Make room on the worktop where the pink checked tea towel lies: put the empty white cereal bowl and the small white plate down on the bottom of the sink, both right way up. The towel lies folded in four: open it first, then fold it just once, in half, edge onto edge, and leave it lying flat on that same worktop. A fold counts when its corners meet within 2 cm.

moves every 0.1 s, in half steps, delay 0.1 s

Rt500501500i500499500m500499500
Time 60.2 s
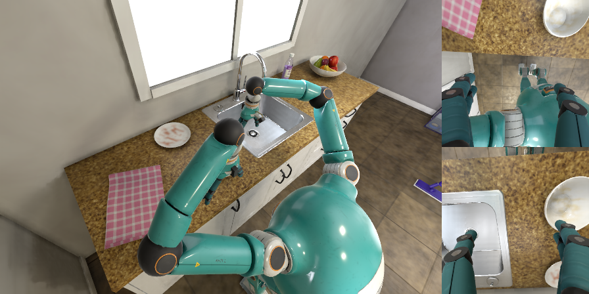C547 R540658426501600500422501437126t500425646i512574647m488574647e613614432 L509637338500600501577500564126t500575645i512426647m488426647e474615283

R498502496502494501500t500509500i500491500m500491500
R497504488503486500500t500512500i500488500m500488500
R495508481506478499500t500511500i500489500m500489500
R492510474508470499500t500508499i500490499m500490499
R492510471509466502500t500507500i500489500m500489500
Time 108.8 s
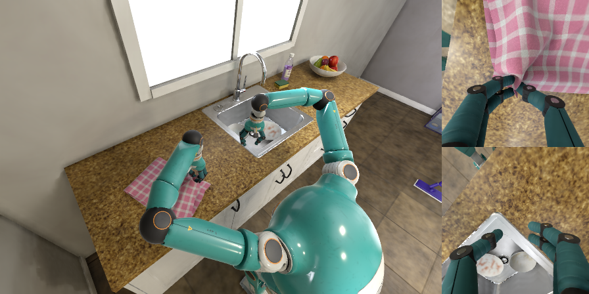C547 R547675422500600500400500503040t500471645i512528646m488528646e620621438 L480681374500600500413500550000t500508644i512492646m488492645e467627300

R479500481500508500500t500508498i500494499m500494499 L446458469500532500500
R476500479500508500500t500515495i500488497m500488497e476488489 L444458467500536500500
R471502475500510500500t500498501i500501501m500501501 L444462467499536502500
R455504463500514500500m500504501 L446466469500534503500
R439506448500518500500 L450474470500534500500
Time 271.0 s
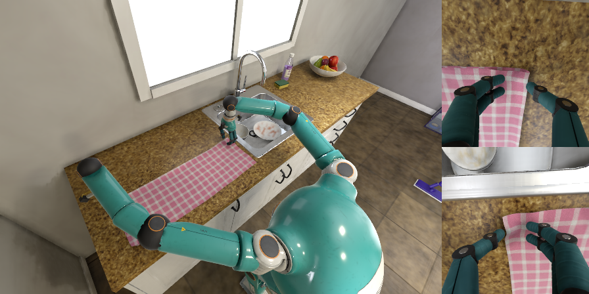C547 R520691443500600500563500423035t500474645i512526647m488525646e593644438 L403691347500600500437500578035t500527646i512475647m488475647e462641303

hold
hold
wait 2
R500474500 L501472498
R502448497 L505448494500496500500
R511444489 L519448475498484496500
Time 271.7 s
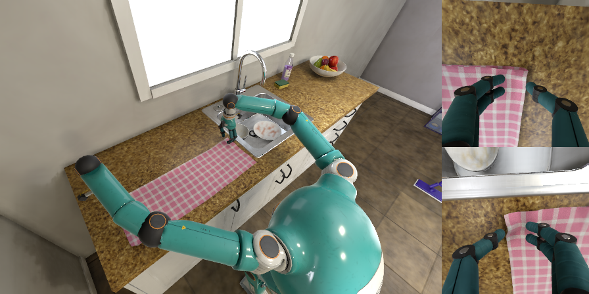C547 R520685443500600500563500423034t500474645i512525647m488525646e593641437 L403685347500600500436500577034t500526646i512475647m488475647e463639304

R520458480 L532464452498472493500
R521474479 L539482442498468493500
R521484479e521486506 L543496440496466492500
R521488479e521486506 L543502440496464492500
R521490479 L543502440496464492500
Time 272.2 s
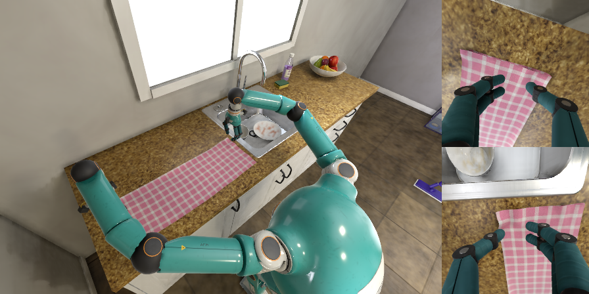C547 R525678438500600500563500423034t500474645i512525647m488525646e597638438 L413680334505600498418505557034t500526646i512475647m488475647e463637288

R523492477 L543500440497464490500
R523492477 L543500440497464490500
R521490479 L543502437497464490500
R521490479 L541502440496466492500
R525490477 L535506444496466492500
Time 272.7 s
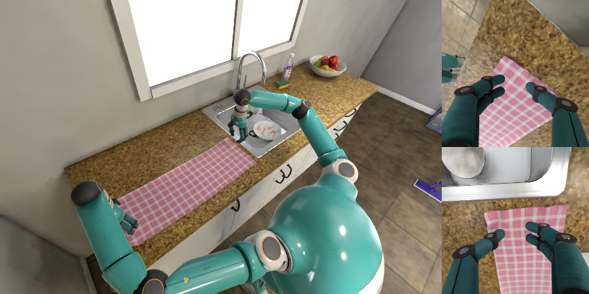C547 R531675432500600500563500423034t500474645i512525647m488525646e602636440 L425681317513599499404513526034t500526646i512475647m488475647e468638267

R531488473 L530512447497466490500
R538484466e529488505 L518518453497468490500
R542484462e533482503 L509522462498472493500
R538486466 L502524471496478495500
R531488473 L499520479498482496500
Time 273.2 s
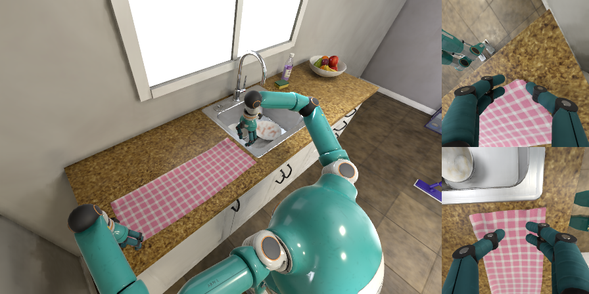C547 R542671422500600501563501423034t500474645i512525647m488525646e611632441 L431685304520598502402520494034t500526646i512475647m488475647e473642254

R517494488 L499512489500490497500
hold
R500500500 L500500500
hold
Lt500490500i500489500m500489500
Lt500485501i500479502m500479502
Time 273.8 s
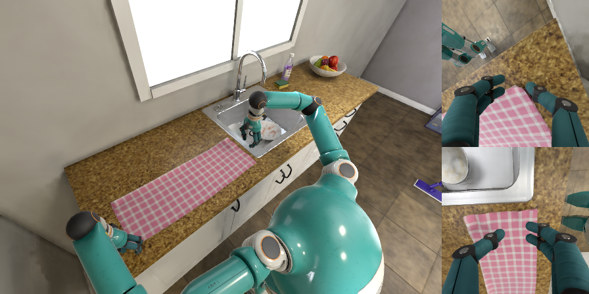C547 R544670420500600500563500423034t500474645i512525647m488525646e613632442 L431687302521598502403521490034t500526646i512475647m488475647e474642253

Lt500485500i500479501m500479501
Li500479500m500479500
Lt500495499i500479498m500479498
Li500479497m500480497
Li500483497m500484497
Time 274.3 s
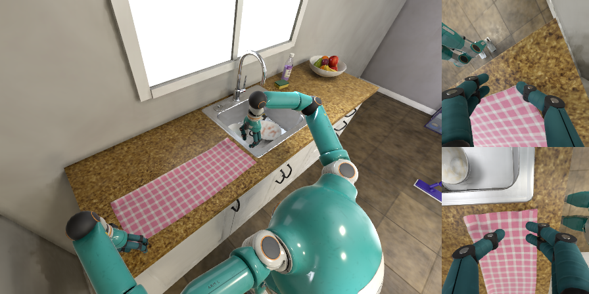C547 R544670420500600500563500423034t500474645i512525647m488525646e613632442 L431687302521598502403521490048t500510646i512444648m488444647e474642253

Li500487497m500488498
Li500490498m500491499
Li500492498m500493499
Li500493499m500493499
Li500493498m500493498
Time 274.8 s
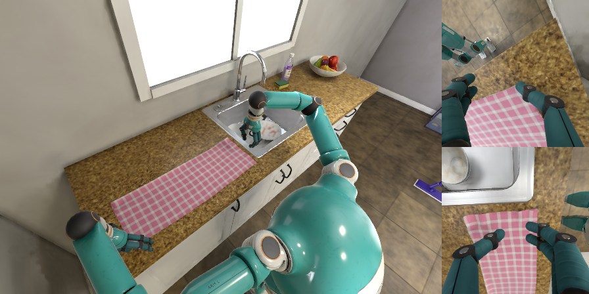C547 R544670420500600500563500423034t500474645i512525647m488525646e613632442 L431687302521598502403521490065t500509645i512426644m488427645e474642253

Li500494498m500493498
R504500498 Li500494498m500493498
R523500490 L500504500i500494498m500494498
R546500482 L500510500i500495498m500494497
R568500474 L502514501i500496498m500495498
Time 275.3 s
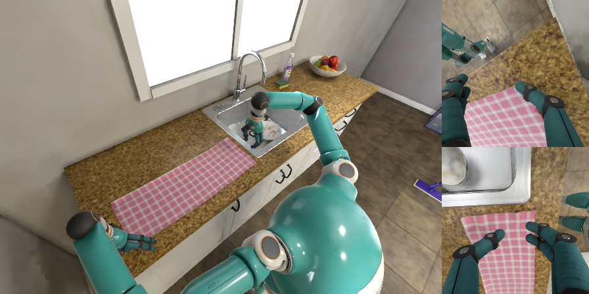C547 R548670419500600500563500423034t500474645i512525647m488525646e615632442 L431688303521598502403521490075t500509645i512416641m488416642e474642253

R581500466 L502516501
R588500464e576492503 L502516501
R590500465e580490498 L500518500i500499500
R592502469e579496495 L500516500t500499500
R589506475e577502491 L500516500t500499499
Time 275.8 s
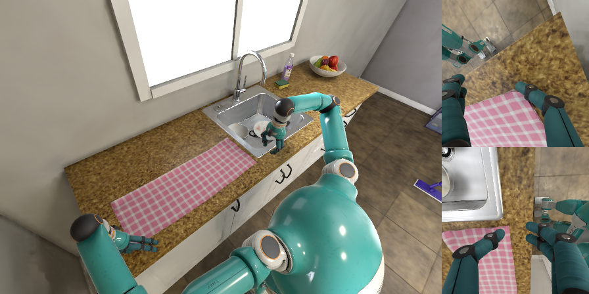C547 R571670410499600501563501423034t500474645i512525647m488525646e633630443 L431692303521598502403521490080t500509645i512412640m488412640e474642252

R577506481e571502489 L500514500
R558504487 L500510500t500499499
R530502493
hold
R500500500
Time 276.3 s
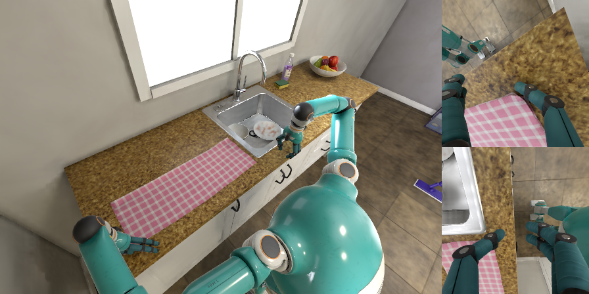C547 R586672406500600500563500423034t500474645i512525647m488525646e650631441 L431695303521598502403521490078t500508644i512412640m488412640e474642252

hold
hold
L498498503
L498496506
L497496508
L496498509
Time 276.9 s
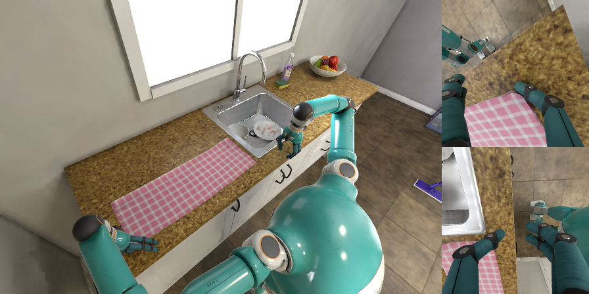C547 R586672406500600500563500423034t500474645i512525647m488525646e650631441 L431694304521598502403521490078t500508644i512412640m488412640e474642252

L497500508
L500498507
L500496507
L500494507
L500492507
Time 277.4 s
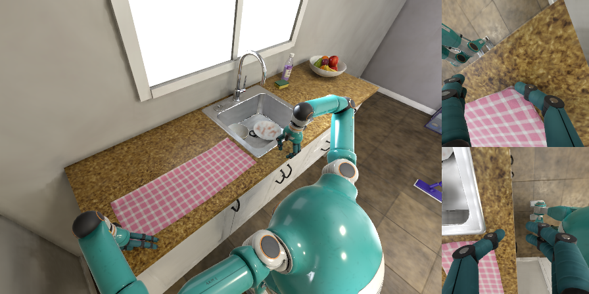C547 R586672406500600500563500423034t500474645i512525647m488525646e650631441 L430693306521598502403521490078t500508644i512412640m488412640e473642255

L498490509
L498488509
L500488507
L498488509
L499490512
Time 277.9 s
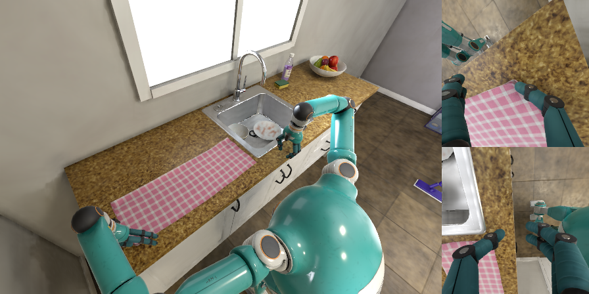C547 R586672406500600500563500423034t500474645i512525647m488525646e650631441 L430690308521598502403521490078t500508644i512412640m488412640e472641256

L500492513
L499494512
L497496513
L499498514
L501500511
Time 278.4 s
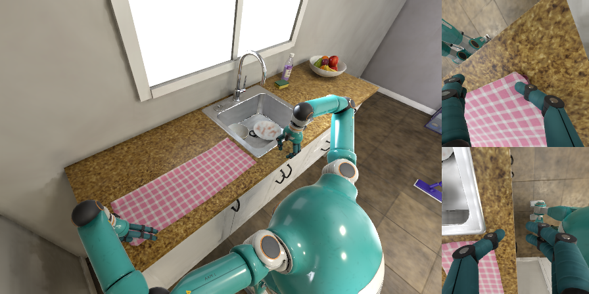C547 R586672406500600500563500423034t500474645i512525647m488525646e650631441 L430689312521598502403521490078t500508644i512412640m488412640e471641259

L500500507
hold
hold
hold
L503494487499500504500t500531502i500545507m500545507
L505486471499500512500
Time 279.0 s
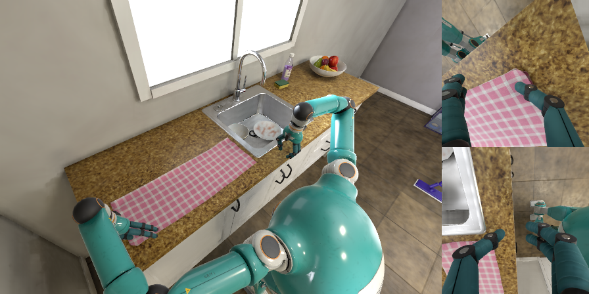C547 R586672406500600500563500423034t500474645i512525647m488525646e650631441 L430689313521598502403521490078t500508644i512412640m488412640e470641260

L506484452499500514500t500529500
L507488435499500512500t500515499e529518446
L505496421500500510500t500507499e532528442
L506504414498500509500t500505500e538528441
L505508411498500509500e544520443
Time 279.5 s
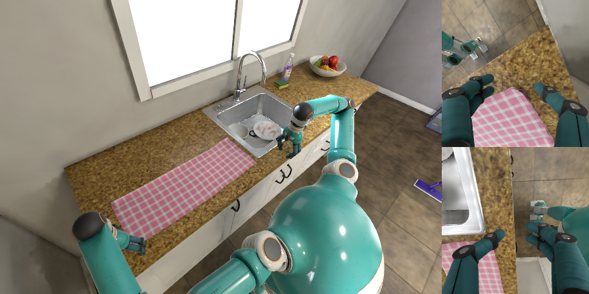C547 R586672406500600500563500423034t500474645i512525647m488525646e650631441 L431686298510600501401510490068t500542646i512457647m488456647e477644247

L505510411500500507500e550508445
L506508409500500507500e555494449
L505508411500500507500e557484455
L506506424498500506500e550488465
L505504444499500504500
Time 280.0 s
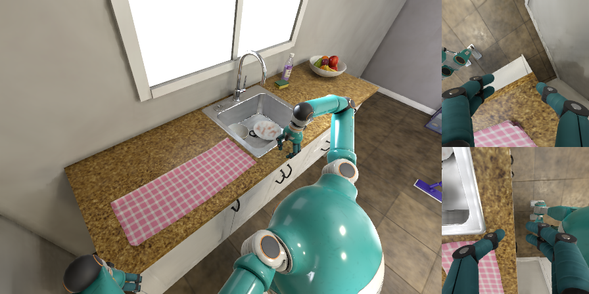C547 R586672406500600500563500423034t500474645i512525647m488525646e650631441 L433688273502600501401502490070t500544646i512457647m488457647e492645232

L500502470
L500502490
hold
hold
Rt500495500i500505500m500505500 Lt500505500i500495500m500496500
Rt500487500i500513500m500513500 Lt500510500i500490500m500490500
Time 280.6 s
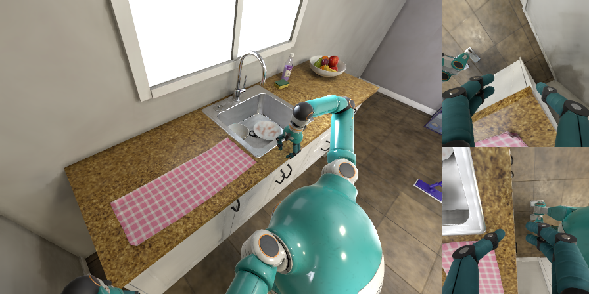C547 R586672406500600500563500423034t500474645i512525647m488525646e650631441 L434688265500600500401500490070t500544646i512457647m488457647e497645229

Rt500479500i500521500m500521500 Lm500491500
Rt500476500i500524500m500524500
Rt500483500
hold
hold
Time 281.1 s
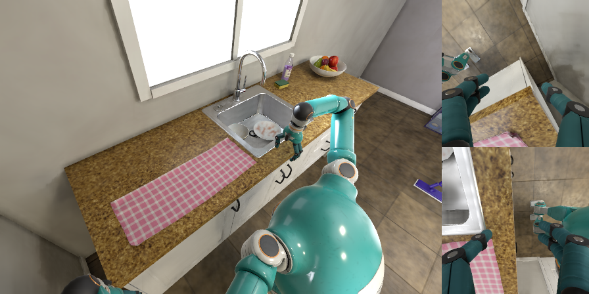C547 R586672406500600500563500423083t500449646i512549647m488549647e650631441 L434688265500600500401500490089t500554646i512448647m488448647e497645229

hold
hold
hold
hold
hold
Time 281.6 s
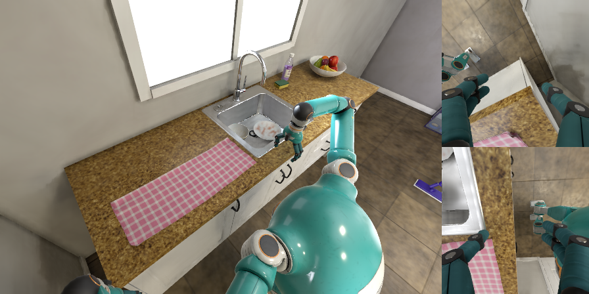C547 R586672406500600500563500423089t500446646i512553647m488553646e650631441 L433688265500600500401500490089t500554646i512447647m488448647e497645229

hold
hold
hold
hold
hold
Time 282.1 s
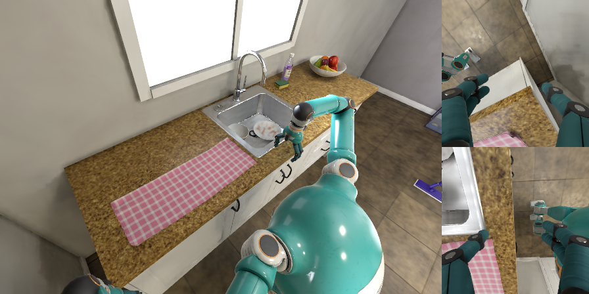C547 R586672406500600500563500423089t500446646i512553647m488553646e650631441 L433688265500600500401500490089t500554646i512447647m488448647e497645229

done
